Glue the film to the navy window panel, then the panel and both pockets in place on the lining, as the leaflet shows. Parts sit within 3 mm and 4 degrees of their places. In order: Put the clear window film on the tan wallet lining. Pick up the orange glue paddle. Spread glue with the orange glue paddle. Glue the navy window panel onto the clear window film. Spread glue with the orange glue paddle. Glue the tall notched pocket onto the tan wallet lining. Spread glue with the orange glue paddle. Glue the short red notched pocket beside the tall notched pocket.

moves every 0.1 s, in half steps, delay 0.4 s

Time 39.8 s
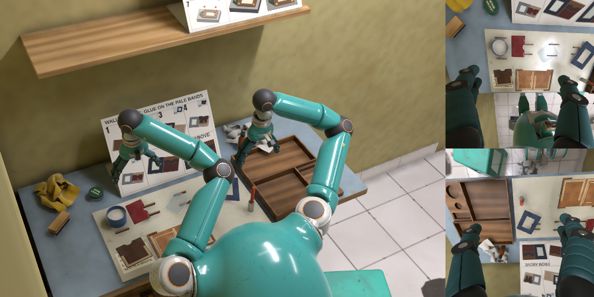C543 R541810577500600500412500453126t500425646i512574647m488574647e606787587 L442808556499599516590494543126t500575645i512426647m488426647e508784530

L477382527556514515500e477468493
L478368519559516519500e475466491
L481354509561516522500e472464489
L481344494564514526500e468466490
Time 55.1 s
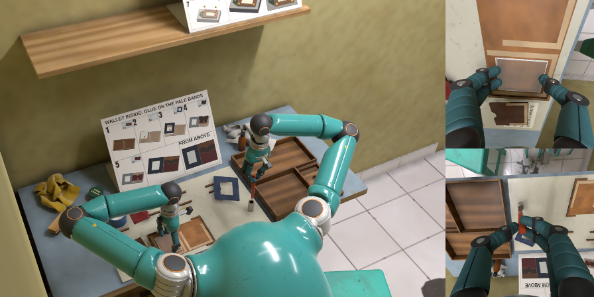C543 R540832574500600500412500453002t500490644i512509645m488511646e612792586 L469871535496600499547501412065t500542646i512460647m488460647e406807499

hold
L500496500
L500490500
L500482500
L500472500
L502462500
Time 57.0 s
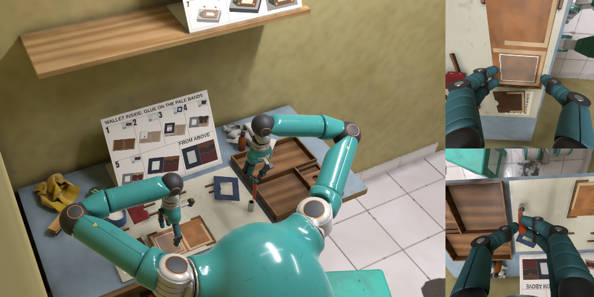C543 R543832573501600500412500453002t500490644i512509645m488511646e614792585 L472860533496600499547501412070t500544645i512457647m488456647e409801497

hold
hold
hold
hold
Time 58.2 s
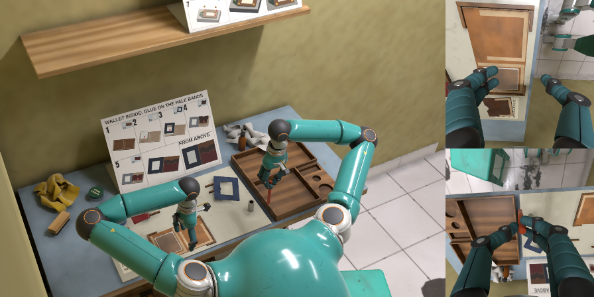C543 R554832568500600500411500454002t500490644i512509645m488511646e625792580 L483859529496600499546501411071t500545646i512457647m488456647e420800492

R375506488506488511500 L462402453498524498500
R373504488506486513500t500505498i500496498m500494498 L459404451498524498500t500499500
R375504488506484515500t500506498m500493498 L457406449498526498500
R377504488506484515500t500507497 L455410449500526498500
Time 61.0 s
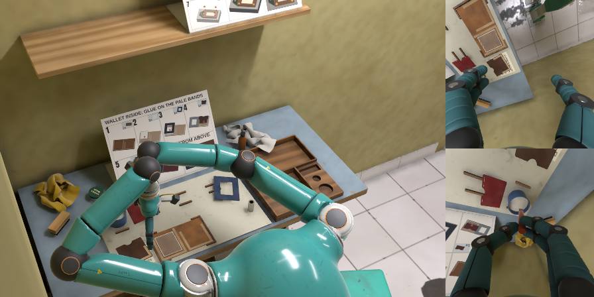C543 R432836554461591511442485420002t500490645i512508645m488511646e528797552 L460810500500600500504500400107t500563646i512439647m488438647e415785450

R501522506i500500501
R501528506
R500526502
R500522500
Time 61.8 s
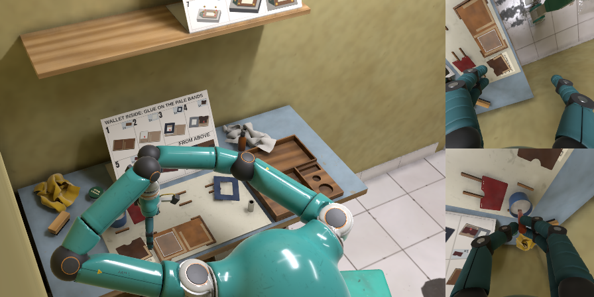C543 R432841555461592511442485420002t500490645i512508646m488511646e528799553 L460810500500600500504500400107t500563646i512439647m488438647e415785450

R500502502
R500496502t500503499i500499500m500496498
R500488500t500504499m500495498
R498476500t500503499m500496498
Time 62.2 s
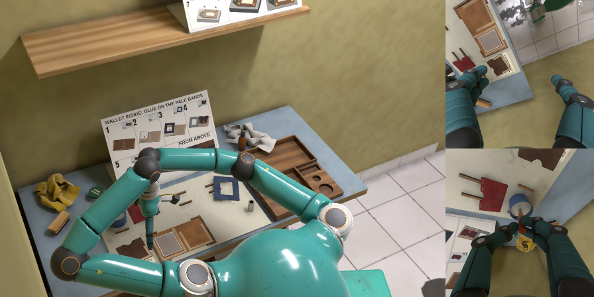C543 R432843555461591511442485420002t500490645i512508645m488511646e528801554 L460810500500600500504500400107t500563646i512439647m488438647e415785450

R500468498m500496499
R500466498
R502468500t500502499
R518480496499500496500
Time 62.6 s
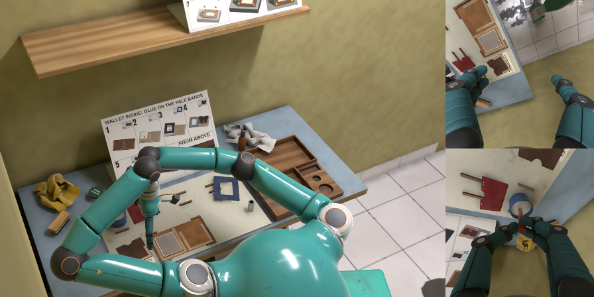C543 R432841555461592511442485420002t500490645i512508646m488511646e528800554 L460810500500600500504500400107t500563646i512439647m488438647e415785450

R537494491497500492500i500501500m500497498e521488525
R555502487494500487500e528488533
R568504483493500481500m500497499
R580508478493500475500i500499500m500496499
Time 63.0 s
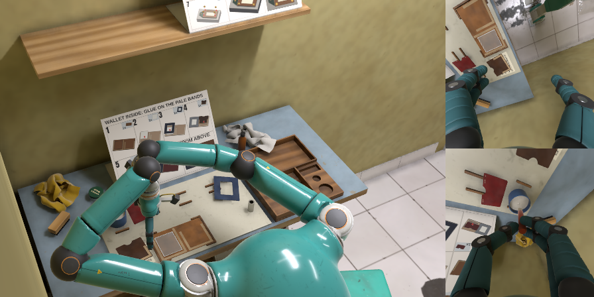C543 R432835555461592511442485420002t500490645i512508646m488511647e528797552 L460810500500600500504500400107t500563646i512439647m488438647e415785450

R587512475492500473500t500504498i500498499m500495498
R589518474490500471500t500505498i500497499m500494498
R586524477490500471500
R572528481493500477500
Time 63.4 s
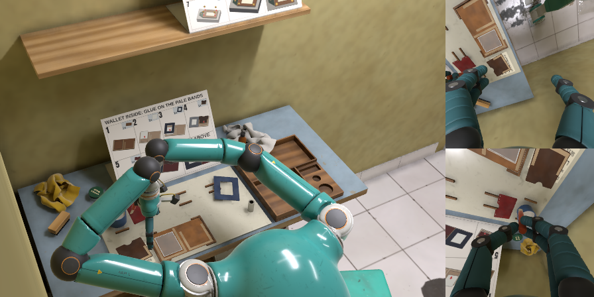C543 R446835552472596508440489420003t500490645i512509646m488511646e533795558 L460810500500600500504500400107t500563646i512439647m488438647e415785450

R558528484496500482500e521508520
R543524488496500486500
R527518490497500492500
R514512496498500496500t500503499i500499500m500496498
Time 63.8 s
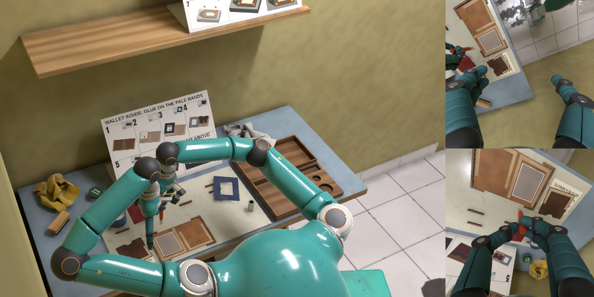C543 R465839547492600502439497421002t500491645i512508645m488510646e539796565 L460810500500600500504500400107t500563646i512439647m488438647e415785450

Rt500502499i500500501
hold
hold
Ri500500499m500497499
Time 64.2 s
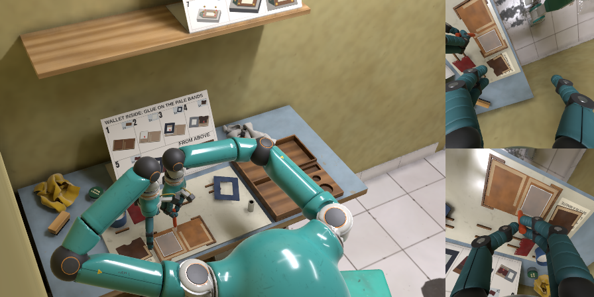C543 R474844544499600500439500421002t500491645i512508645m488510646e543798569 L460810500500600500504500400107t500563646i512439647m488438647e415785450

R502504498
R503508496
R501508496
R500508498t500503499i500499500m500496499
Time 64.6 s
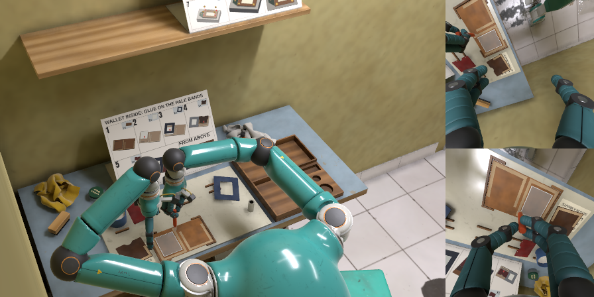C543 R474844544500600500439500421002t500490645i512508646m488510646e543798569 L460810500500600500504500400107t500563646i512439647m488438647e415785450

R500508500t500504499i500498500
hold
R500502502m500495498
R500502500t500503499
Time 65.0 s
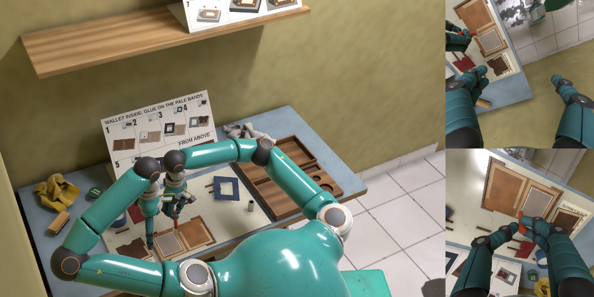C543 R474846544500600500439500421002t500490645i512509645m488511646e543799570 L460810500500600500504500400107t500563646i512439647m488438647e415785450

R500504500t500502499i500499499m500496498
R500504500m500497499
R500504500t500501499i500500499
Rt500502499i500501500
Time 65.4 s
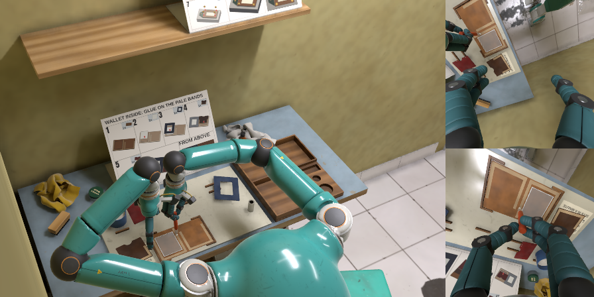C543 R474847544500600500439500421002t500491645i512508646m488511646e543799570 L460810500500600500504500400107t500563646i512439647m488438647e415785450

R500500500
Rt500503499i500499500m500496499
hold
hold
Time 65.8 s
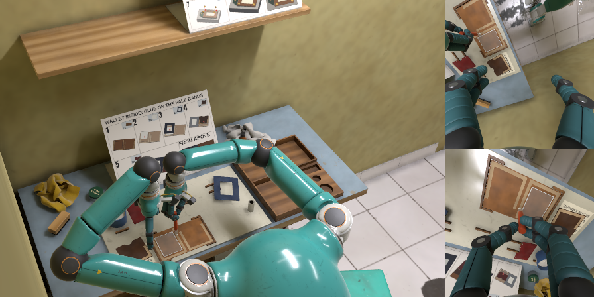C543 R474847544500600500439500421002t500490645i512508645m488510646e544800570 L460810500500600500504500400107t500563646i512439647m488438647e415785450

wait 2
R500498500
hold
R503498492
R508500483
R511500478
R512500480
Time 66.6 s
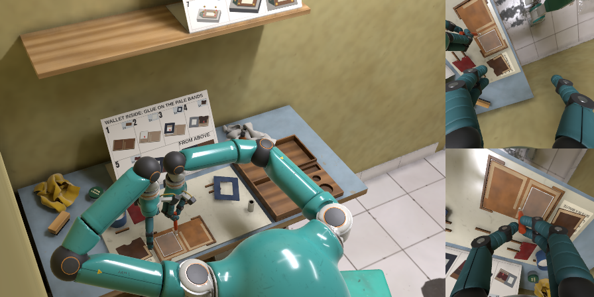C543 R474847544500600500439500421002t500490645i512508645m488510646e543800570 L460810500500600500504500400107t500563646i512439647m488438647e415785450

R509500479
R509500479
R509500479
R511500478
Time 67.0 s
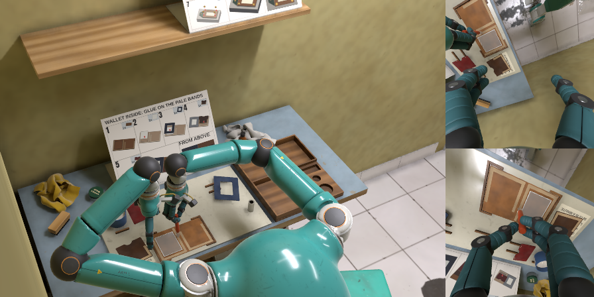C543 R476847541500600500439500421002t500490645i512508645m488510647e544800570 L460810500500600500504500400107t500563646i512439647m488438647e415785450

R511500478
R510500481
R510500481
R510498481
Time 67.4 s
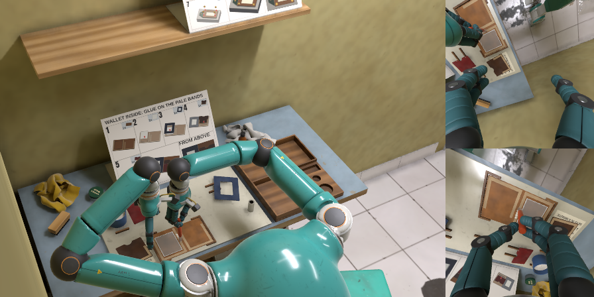C543 R478847536500600500439500421002t500490645i512508645m488510647e544800570 L460810500500600500504500400107t500563646i512439647m488438647e415785450

R500494488i500500501
R491490493
R486496498
R486502500t500502499m500497498
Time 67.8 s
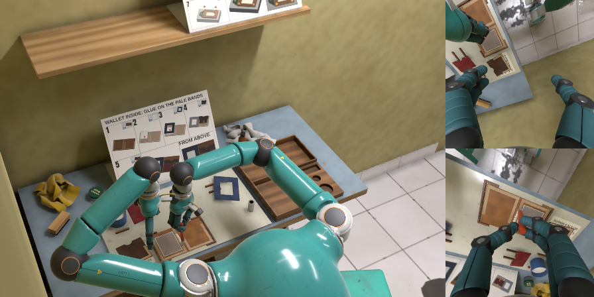C543 R480847532500600500439500421002t500490645i512508645m488510647e544800570 L460810500500600500504500400107t500563646i512439647m488438647e415785450

R492504499
R498504500
R497504508m500497499
R492502517
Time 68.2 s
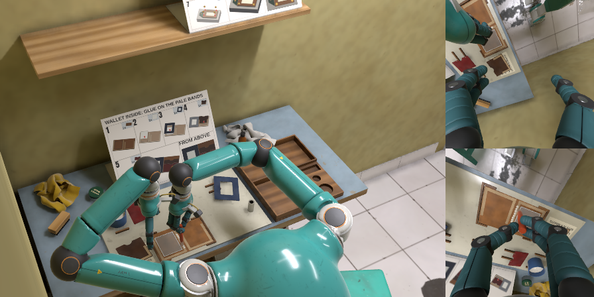C543 R479846530500600500439500421002t500490645i512509646m488510647e542799569 L460810500500600500504500400107t500563646i512439647m488438647e415785450

R489500522
R490500519
R490500519
R491500521
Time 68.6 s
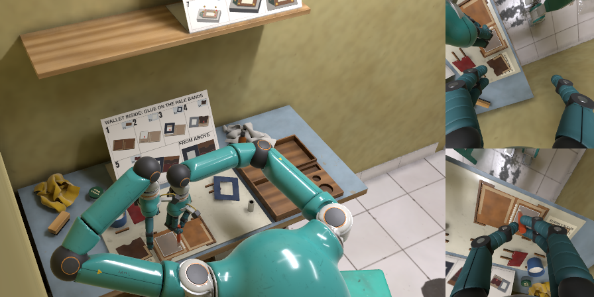C543 R478846530500600500439500421002t500490645i512509646m488511646e541800568 L460810500500600500504500400107t500563646i512439647m488438647e415785450

R490500519
R490500519
R490500519e502494500
R490500519
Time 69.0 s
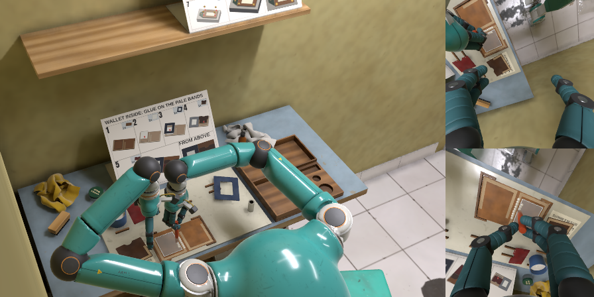C543 R476846534500600500439500421002t500490645i512509646m488511646e541800568 L460810500500600500504500400107t500563646i512439647m488438647e415785450

R490500519
R490500519t500502500i500499499
R490500519
R490498517
